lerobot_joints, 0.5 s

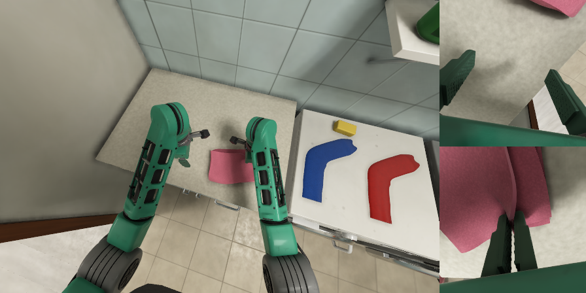R joints -20 0 53 47 134 130 55, 478 -54 883, -7 -1 -100, 99 15 -7, 7. L joints -6 -31 74 71 118 150 49, 412 190 974, 0 0 -100, -97 -24 0, 100. Torso joints 349. Base. Camera 254 15 1546, 35 10 -93, 27 -96 0
{"right_j1.pos": -20.4, "right_j2.pos": -0.1, "right_j3.pos": 52.8, "right_j4.pos": 46.6, "right_j5.pos": 134.2, "right_j6.pos": 129.9, "right_j7.pos": 54.8, "right_grip.pos": 6, "left_j1.pos": -6.4, "left_j2.pos": -31.0, "left_j3.pos": 73.7, "left_j4.pos": 70.9, "left_j5.pos": 118.1, "left_j6.pos": 150.0, "left_j7.pos": 48.5, "left_grip.pos": 96, "t1.pos": 349.0, "forward.pos": 0.0, "left.pos": 0.0, "turn_left.pos": 0.0}

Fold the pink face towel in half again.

{"right_j1.pos": -20.1, "right_j2.pos": 1.0, "right_j3.pos": 50.9, "right_j4.pos": 46.1, "right_j5.pos": 135.5, "right_j6.pos": 127.8, "right_j7.pos": 55.9, "right_grip.pos": 14, "left_j1.pos": -6.4, "left_j2.pos": -31.0, "left_j3.pos": 73.7, "left_j4.pos": 70.9, "left_j5.pos": 118.1, "left_j6.pos": 150.0, "left_j7.pos": 48.5, "left_grip.pos": 96, "t1.pos": 349.0, "forward.pos": 0.0, "left.pos": 0.1, "turn_left.pos": 0.0}
